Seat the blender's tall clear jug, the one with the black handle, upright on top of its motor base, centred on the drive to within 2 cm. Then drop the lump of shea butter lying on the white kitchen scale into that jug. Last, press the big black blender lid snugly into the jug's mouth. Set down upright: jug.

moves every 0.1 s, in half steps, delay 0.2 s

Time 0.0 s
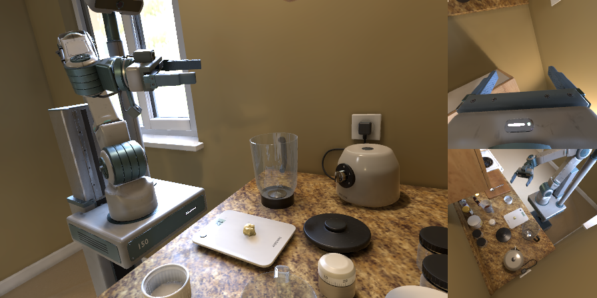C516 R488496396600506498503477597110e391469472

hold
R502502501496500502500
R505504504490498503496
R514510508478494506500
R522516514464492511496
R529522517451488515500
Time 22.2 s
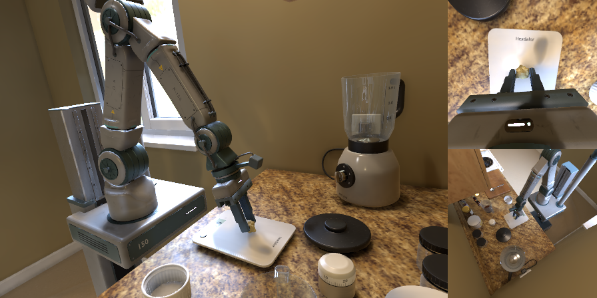C516 R507589396527595486455500411030e446463428

R553408523500492497500
R565408530500488497497
R573414533500488497496
R577418534498488496500
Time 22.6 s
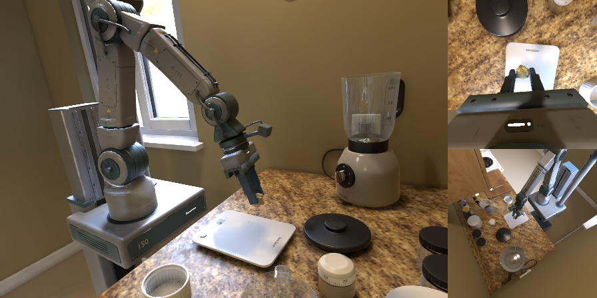C516 R515572400529595487458500409030e437461434

R577420534499488494500
R576418535499488494500
R577418534500488497500
R579418535500486497500
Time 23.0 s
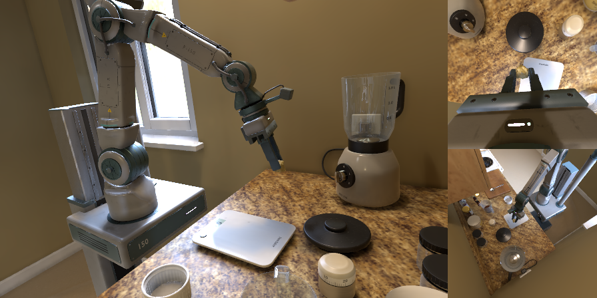C516 R532552408533594489467501406027e437461436

R579418535501488496500
R576418535499488494500
R576418535499488494500
R577418534498486496500
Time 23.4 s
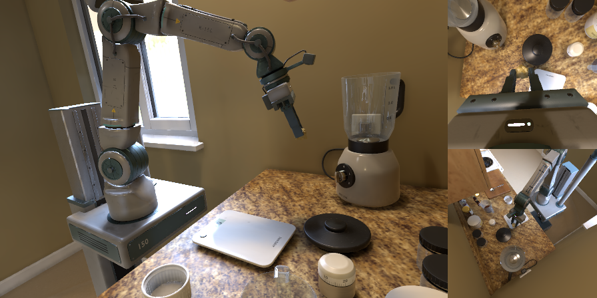C516 R546538414535593492474501403026e441462436

R577420534500488497500
R577420534501488496500
R579420535499488494500
R582426537499488494500
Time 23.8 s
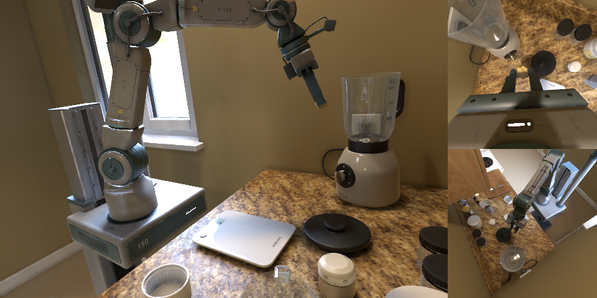C516 R561521421538592494483501402026e451464435

R588436542498488496500
R597454544498488496500
R599472545499486494500
R585500540501488496500
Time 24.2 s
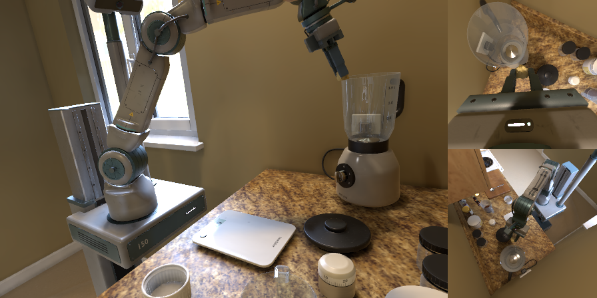C516 R578506429541591497491501400026e466471435

R569524532500492497500
R544546521500496497500
R526560512
R512564504
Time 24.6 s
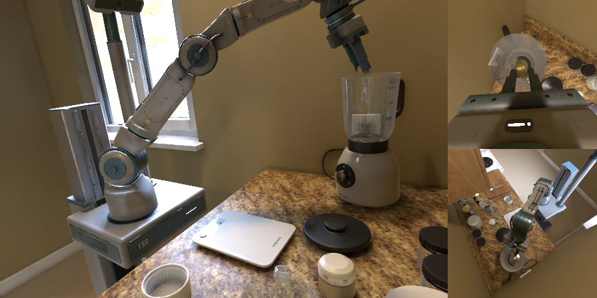C516 R595509437543590500499500400026e488488437

R509558502
R508544503
R503528502
R500512500
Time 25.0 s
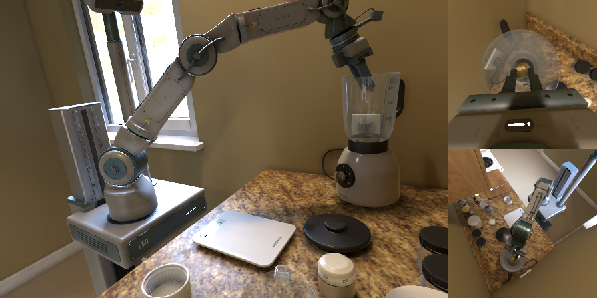C516 R597520438543590500499500400026e486486437

hold
hold
R500500500
hold
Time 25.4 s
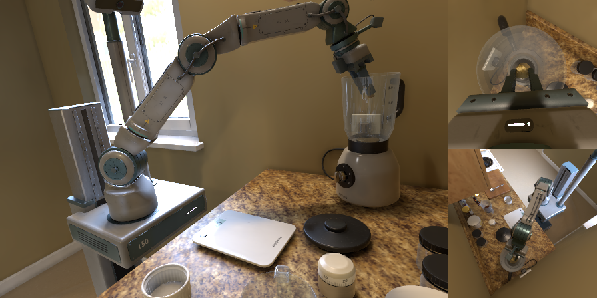C516 R597522438543590500499500400026e486486437

hold
R500500500500500500520
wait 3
R497494500
R494482501
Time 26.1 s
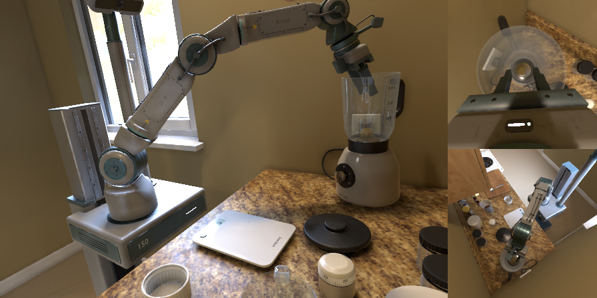C516 R597522438543590500499500400046e486486437

R490462500
R483440499
R474424495
R465418486500502500500
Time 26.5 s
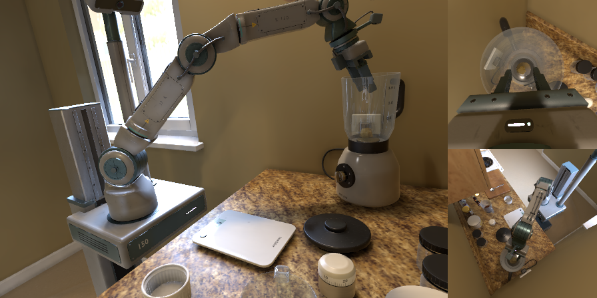C516 R596517438543590500499500400046e485485437

R452436464500504497503
R434468437499508494500
R422498421499510494503
R419518415499512494500
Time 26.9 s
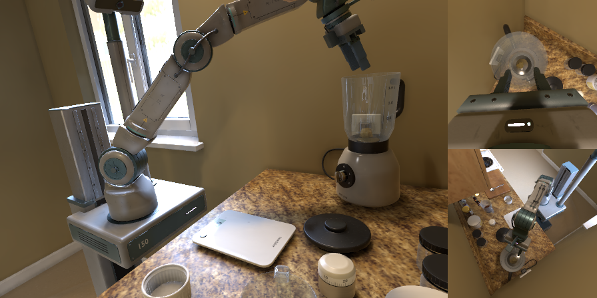C516 R590504435544590499497500400049e482482437

R431542422499514494503
R441566432498514493500
R451586442498512493503
R462600454499512494500
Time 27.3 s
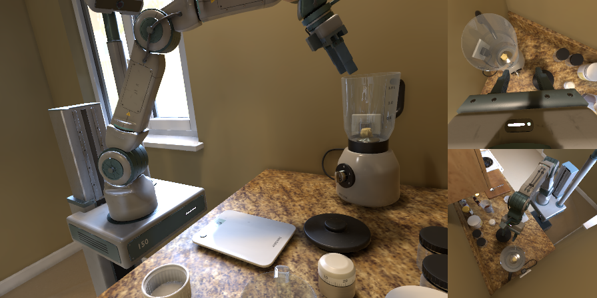C516 R575507419548588495489500401055e461469433

R469606461499512494500
R471608463499512494500
R468606463498510493505
R469606461498510493500
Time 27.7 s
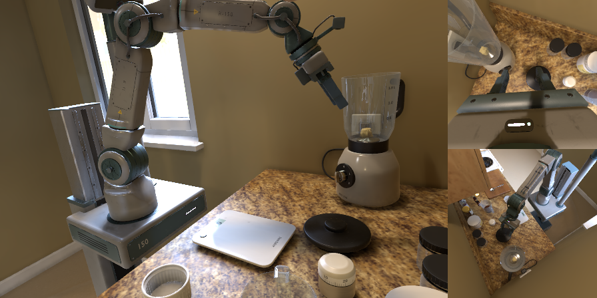C516 R566529408552585489480500402058e451465432

R471606463499512494503
R472606464499512494500
R474604465498510496500
R479600469498510496500
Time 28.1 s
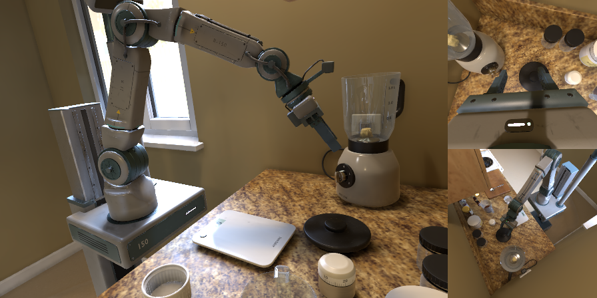C516 R561548401555582485473500404066e452465431

R488592473498508496500
R494586478500504497500
R498578483500500500503
R501570486500500500500
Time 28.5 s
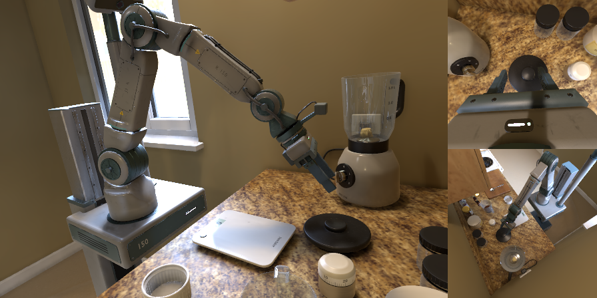C516 R557571394556580480466500406066e461469427

R503554490
R503536492
R501518496
hold
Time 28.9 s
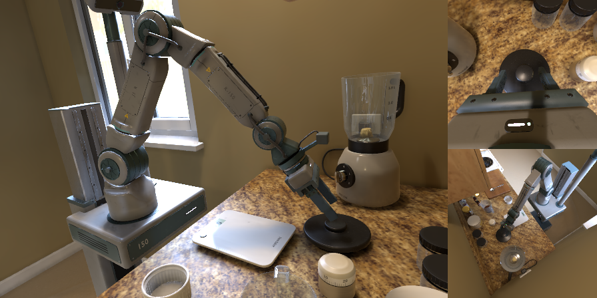C516 R557583392556580480466500406069e467473424

hold
hold
R500500500
R503502500
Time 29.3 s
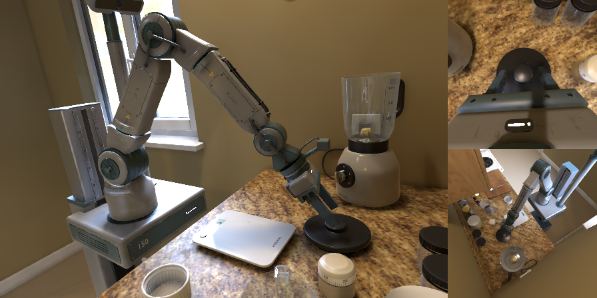C516 R557585391556580480466500406069e468474423

R504506498
R507510498
R507516498
R507520498
R504520498
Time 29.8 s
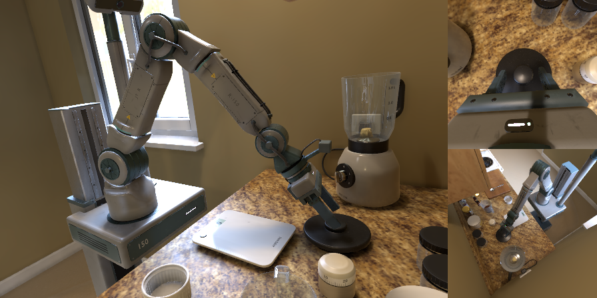C516 R558586391556580480466500406069e469475423

R501516498
R500514500
R500512500
hold
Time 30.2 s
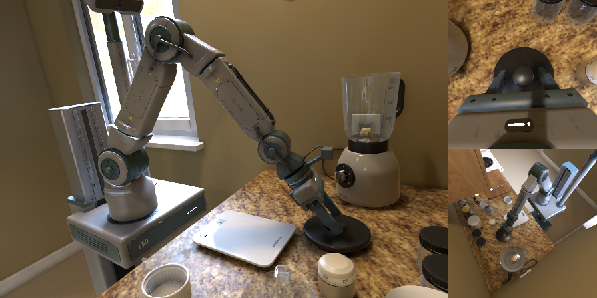C516 R559590391556580480466500406069e472477422

hold
R500500500500500500460
R500500500500500500460
R500500500500500500460
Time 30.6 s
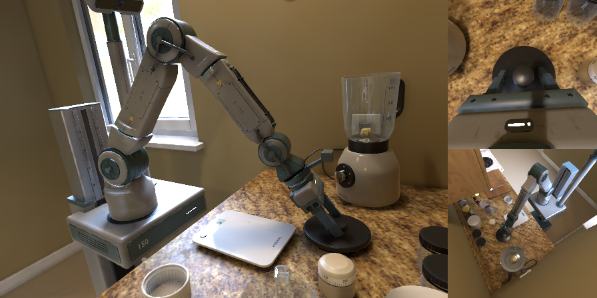C516 R559591391556580480466500406069e473478421

R500500500500500500490
R498500499500500500490
R500500500500500500490
hold
R500500500
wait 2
